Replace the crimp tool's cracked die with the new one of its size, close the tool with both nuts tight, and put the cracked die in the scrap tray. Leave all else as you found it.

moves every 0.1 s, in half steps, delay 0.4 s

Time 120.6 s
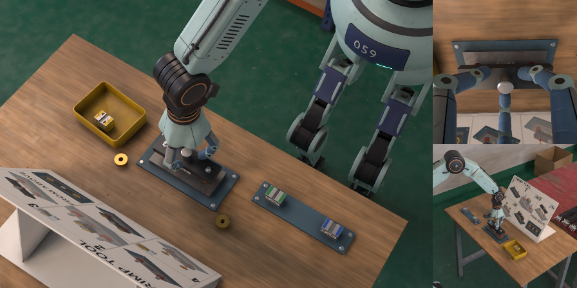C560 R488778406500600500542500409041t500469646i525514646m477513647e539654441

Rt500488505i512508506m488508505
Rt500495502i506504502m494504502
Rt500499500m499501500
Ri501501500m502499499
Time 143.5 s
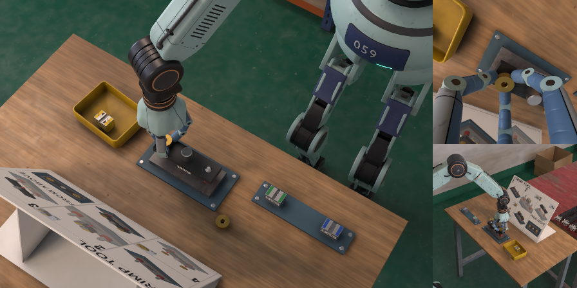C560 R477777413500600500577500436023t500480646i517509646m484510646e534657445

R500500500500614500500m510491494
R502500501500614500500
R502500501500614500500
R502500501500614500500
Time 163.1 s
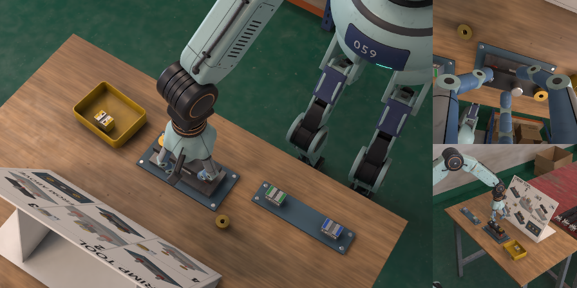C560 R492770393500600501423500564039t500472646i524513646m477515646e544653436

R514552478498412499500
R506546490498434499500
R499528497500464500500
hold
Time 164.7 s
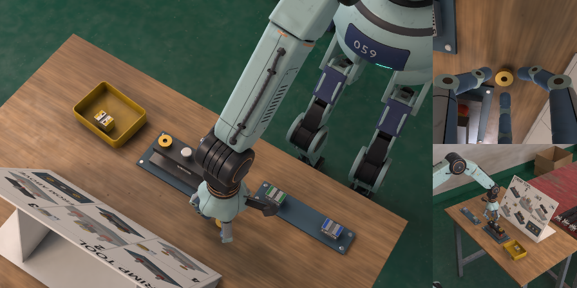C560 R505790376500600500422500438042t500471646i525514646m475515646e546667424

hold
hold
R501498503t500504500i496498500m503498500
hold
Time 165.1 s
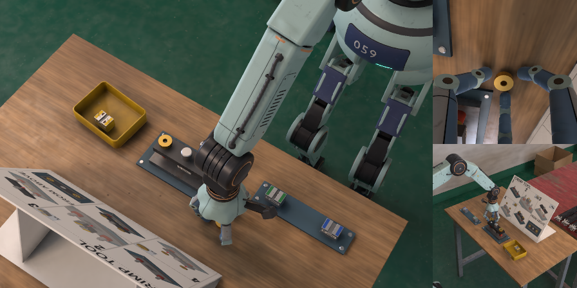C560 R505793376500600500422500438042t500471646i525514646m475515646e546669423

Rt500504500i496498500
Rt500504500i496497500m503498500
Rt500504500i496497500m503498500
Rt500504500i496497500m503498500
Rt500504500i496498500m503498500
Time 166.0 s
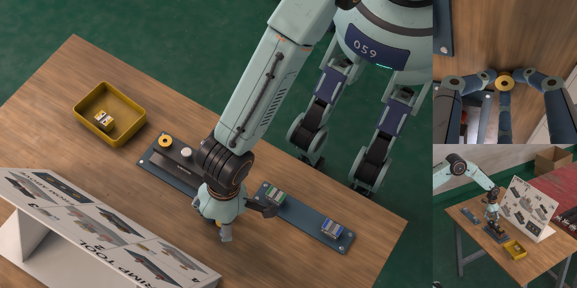C560 R505792376500600500422500438027t500478646i518510647m480512646e546669423

R502494501t500507498i492495497m506496497
R502490501i491495496
R502484501t500507497i491495496m507496496
R502482501t500507497i491494496m508496496
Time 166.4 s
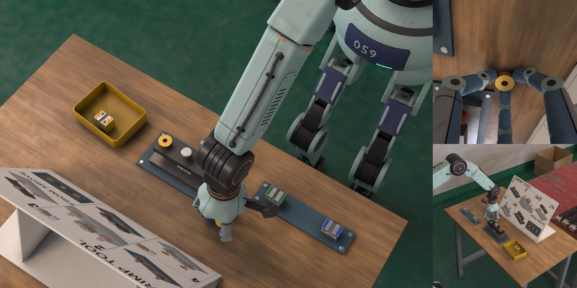C560 R505792376500600500422500438026t500478647i518511647m483510647e546669423

R500482500503500499500
R500486500t500507497
R500492500500500500500t500508497i490494495
R500498500m508495496
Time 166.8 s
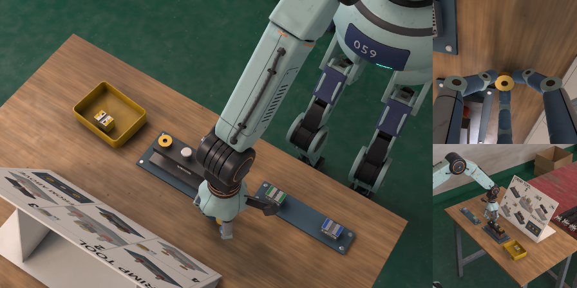C560 R505790376500600500422500438023t500480646i517510646m483510646e546667424

Ri490493495
Rm509495496
R500498500500496500500i489493495
R500484500500474500500t500509497
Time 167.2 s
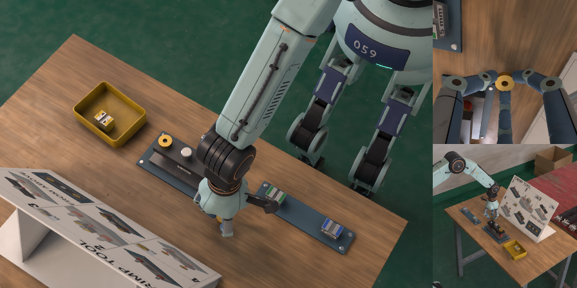C560 R505787376500600500422500438023t500480646i517510646m484510646e547665424

R500468500500446500500t500509496i489493494
R500456504500418500500i488492494m510495495
R496450510500400500500t500510496m511494495
R495452516501392498500
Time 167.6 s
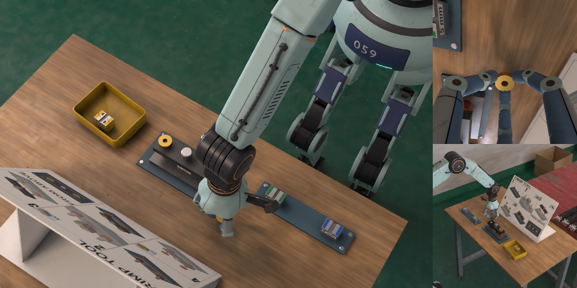C560 R505787376500600500424500435023t500480646i516510646m483510646e547665424

R494456522501388498500
R492466533500388500500
R488476542500388500500
R484486553500388500500
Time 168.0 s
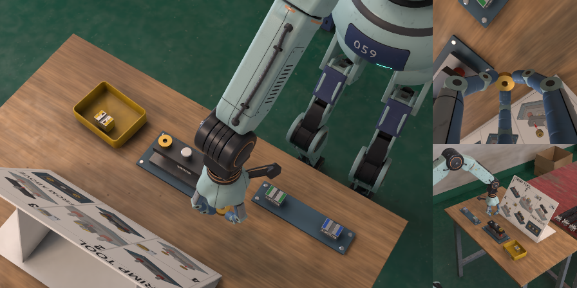C560 R505777378500600500478500402022t500481646i516510646m484510646e548659427

R482494560500388500500
R482500560502390501500
R485506552502398501500
R490516536501424498500
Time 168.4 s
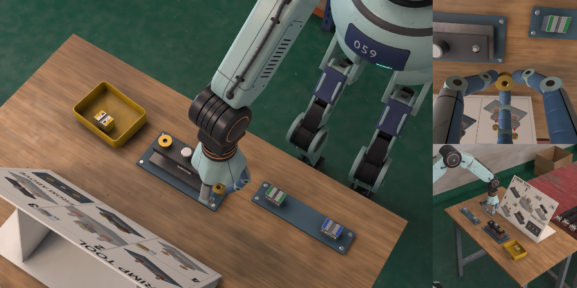C560 R503771385500600500558500418022t500481646i516510646m484510646e549652432

R496520518500456500500
R499514506502480501500
R501504503502494501500
R500500500
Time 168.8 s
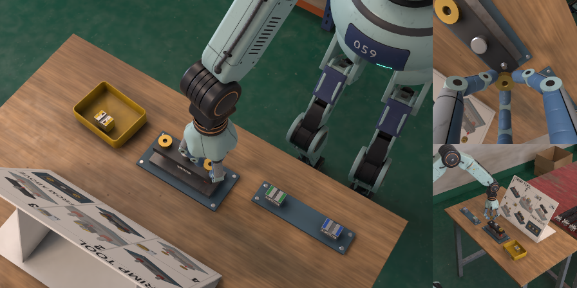C560 R499771397500600500598500482022t500481646i516510646m484510646e547648438

Rt500510495m510495495
hold
R498504499
R499508497498500499500
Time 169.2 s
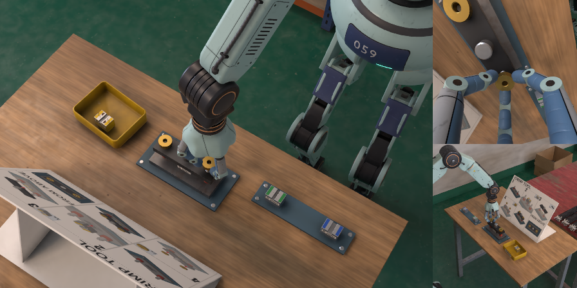C560 R499774399500600500600500496022t500481646i516510646m484510646e546649438

R499510497
R498510499
R498508499
R500504500500508500500
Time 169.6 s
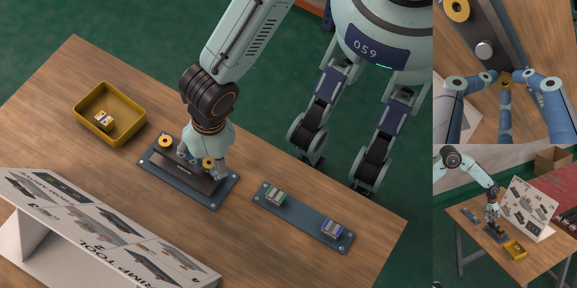C560 R499774399500600500600500495022t500481646i516511647m484510646e546650438

R500502500500548500500
R500504500500594500500
R500504500500614500500i487492493m509494496
R500504500500618500500
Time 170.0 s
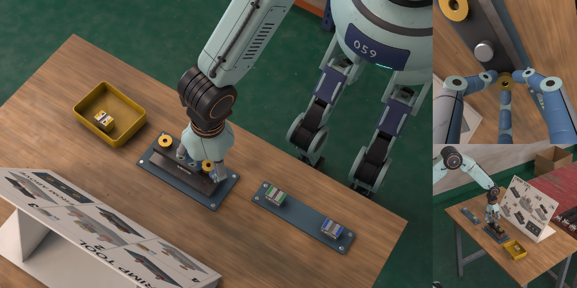C560 R498776398500600500600500495022t500481646i517511647m484510646e545651437

R500502500500618500500
R501502498500620500500
R499504497500618500500
R498504499500618500500
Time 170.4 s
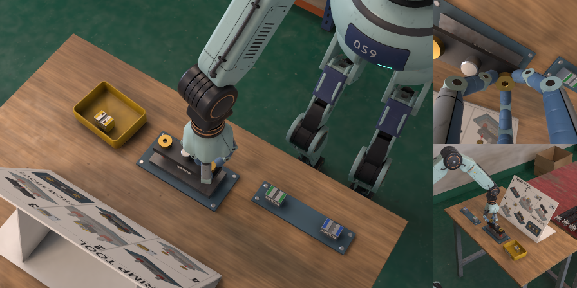C560 R498776398500600500575500434022t500481646i517510646m484511646e545651437

R500502500500620500500
R500502500500618500500i486494494m509495496
R500504500498618499500
R500504500498616499500
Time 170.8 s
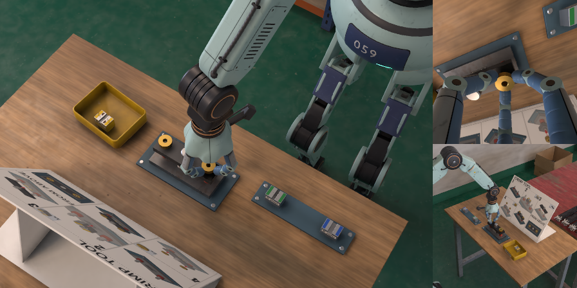C560 R498776398500600500495500400022t500481646i517510646m484510646e545651437

R500504500500618500500
R498504499501618498500
R498502499500620500500
R500502500500620500500
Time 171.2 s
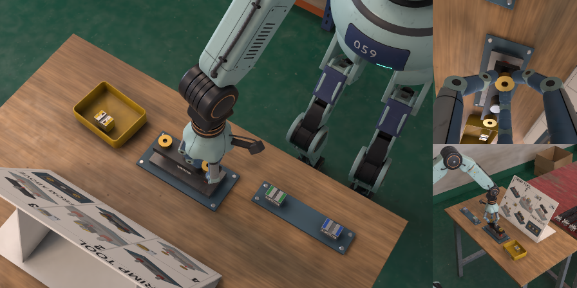C560 R498776398500600500419500441022t500481646i516511646m484510646e545651437

R500502500500618500500
R498502499500618500500t499510496i488492494
R500502500500618500500
R500502500500616500500
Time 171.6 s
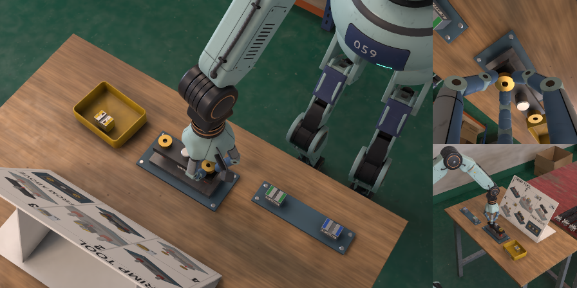C560 R498776398500600500403500525022t500481646i516511646m483510646e545651437

R498502499500618500500
R498502499500618500500
R498502499500620500500
R500502500500610500500
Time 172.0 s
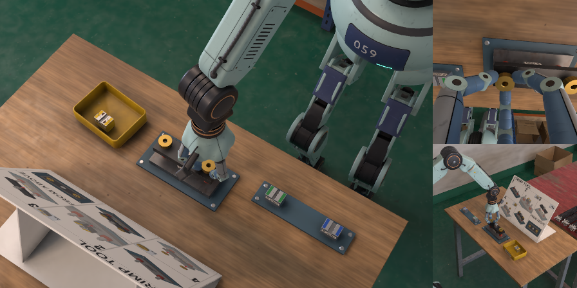C560 R498776398500600500458500591022t500481646i516511646m483510646e545651437

R500502500500570500500
hold
R500502500500504500500
hold
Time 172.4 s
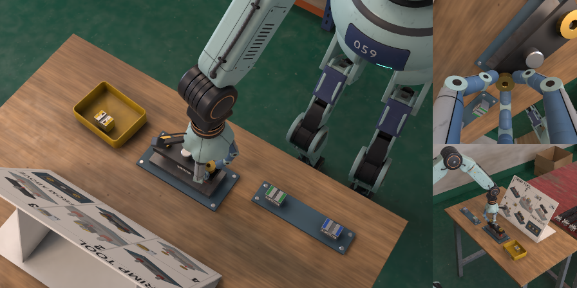C560 R498776398500600500544500590022t500481646i516511646m483511646e545651437

Rt499507497i490494495m508496497
Rt500502499i497498499m503499499
Rt500499500i501500500m499501500
Rt500497500i503501500m497502500
Rt500495500i504502500m496502500
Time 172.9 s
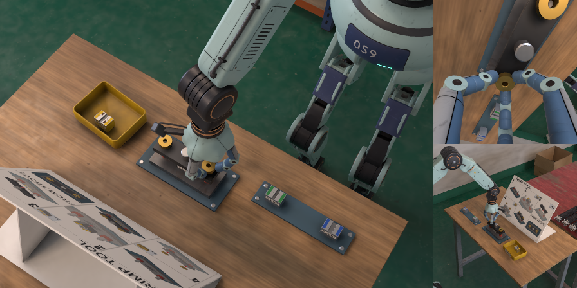C560 R498776398500600500561500579024t500481646i516511647m483511646e545651437

Rt500493500i506503500m494503500
Ri505502500m496501500
Rt500497500
R500498500500492500500i501500500
R500490500500450500500
R500484500500406500500t500500501
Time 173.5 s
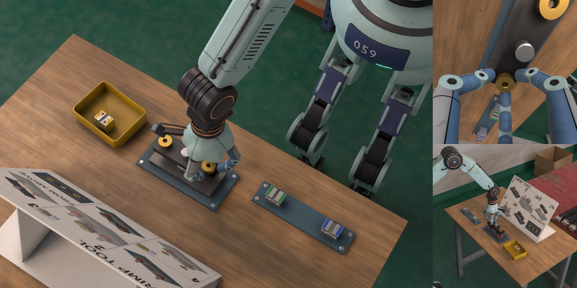C560 R498777398500600500561500579035t500475646i521514647m478513646e545651437

R500488500500384500500
R500496500500380500500i500499500
R498500499500382500500
R500500500500382500500
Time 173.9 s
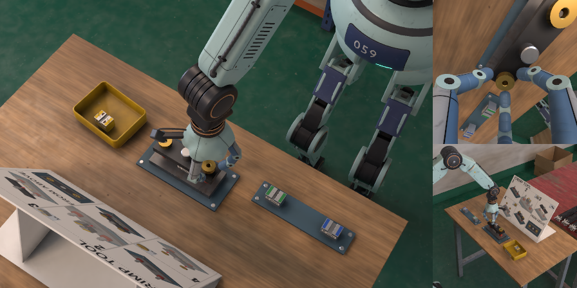C560 R498775398500600500539500592038t500473646i523514647m477513646e545651437

R500500500500382500500
R500500500500380500500
R500500500500380500500
R500500500500382500500
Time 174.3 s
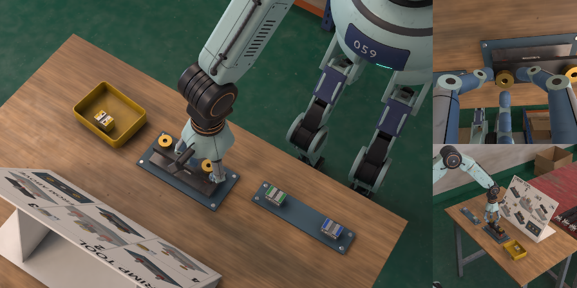C560 R498774398500600500453500588038t500473647i523513647m477513646e545650438

R498502499500382500500
R500502500500380500500
R500500500500380500500
R500498500500382500500
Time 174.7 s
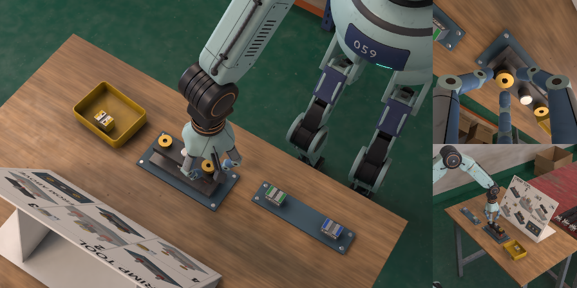C560 R498774398500600500402500519037t500473647i523513647m477513646e545650438

R500500500500380500500
R500502500500380500500
R500500500500380500500
R500500500500382500500
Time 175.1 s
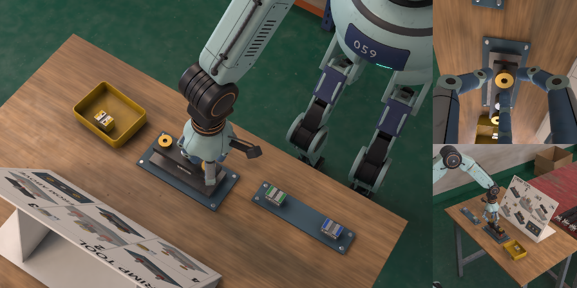C560 R498774398500600500424500435037t500473647i523513647m477513646e545650438

R500500500500382500500
R500500500500380500500
R498500499502380501500
R498500499502382501500
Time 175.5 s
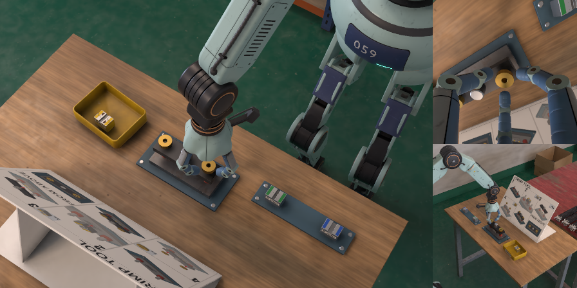C560 R498774398500600500503500400037t500473647i523513647m477513646e545650438

R500500500500382500500
R502502501500380500500
R502510501500382500500
R503516499500388500500t500506500i496498500m504498500
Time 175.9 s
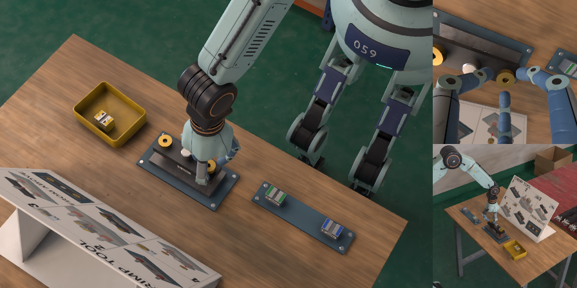C560 R498775398500600500580500440037t500473647i523513647m477513646e545650438

R503512499500432500500
R502504501500476500500t500506500i496498500m504498500
R500500500t500506500i496497500m504498500
Rt500506500i496497500m504498500
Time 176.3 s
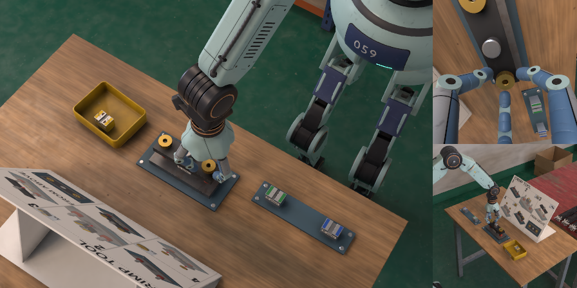C560 R498776398500600500597500524037t500473647i523513647m477513646e545651437

Rt500501499i496497500m504497500
R500500500500508500500i500500499m504497500
R500502500500550500500t500506497i495497497m504497498
R500502500500594500500t500511496i490495495m508495495
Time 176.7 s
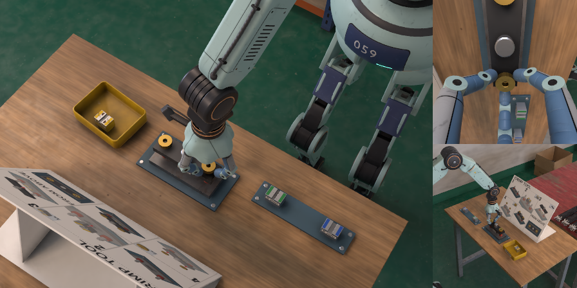C560 R498777398500600500590500543026t500480647i519511647m482511647e545651437

R500500500500614500500t500513495i487493494m510493494
R500500500500618500500t500513495i486493494m511492494
R500500500500620500500
R502500501500620500500
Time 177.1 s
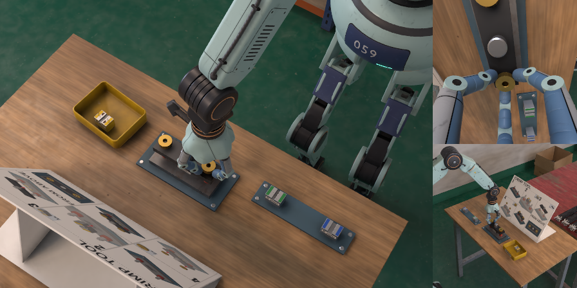C560 R498777398500600500598500519024t500480647i519510647m484510647e545652437

R503500499500618500500
R501500498500618500500
R501500498500620500500
R501500498500620500500
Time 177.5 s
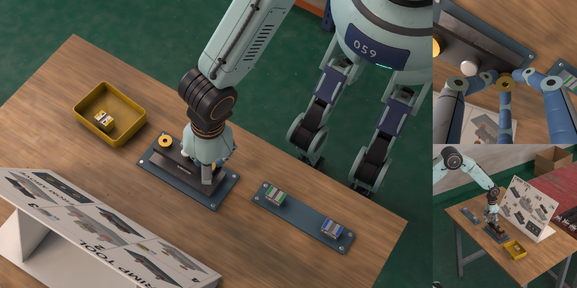C560 R498777398500600500576500436022t500481647i518510646m484510646e545652437

R501500498498620499500
R500500500498620499500
R498498499500618500500
R499498497500618500500
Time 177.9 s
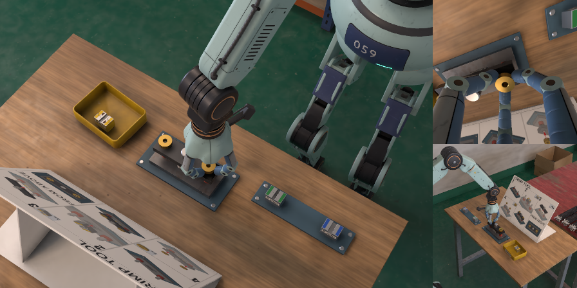C560 R498777398500600500498500400022t500481647i517510646m484510646e545651437

R499500497500618500500
R498500499500620500500
R498500499500618500500t500512495i488493494m511491493
R498500499499618502500
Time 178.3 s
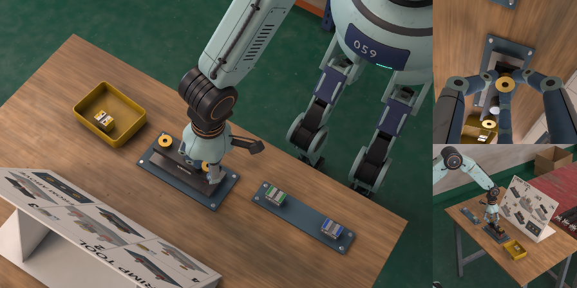C560 R498777398500600500421500439022t500481647i517510646m484510646e545652437

R498500499499620502500
R498500499500620500500
R498500499500620500500
R498500499500618500500
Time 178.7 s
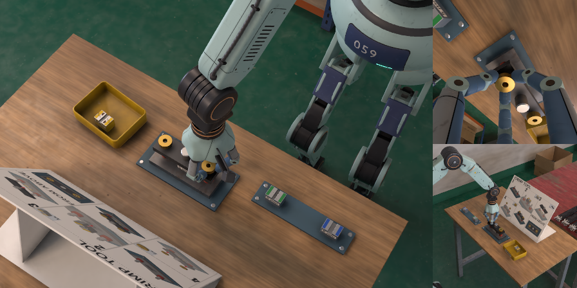C560 R498777398500600501403500523022t500481647i517510646m483510646e545652437

R500500500500618500500
R500500500500620500500
R500500500500620500500
R500500500500612500500t500509497i491496496m509492495
